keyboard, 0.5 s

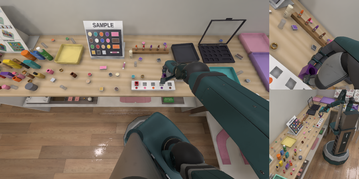R 172 470 269, -1 100 0, -3 0 100, 20, tips 14 29 125, 21 63 125, 4 63 125. Base. Head 52 69. Camera 606, 0 93 36, 100 0 0

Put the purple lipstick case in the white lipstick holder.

> d6 f40 s3 e1 x15
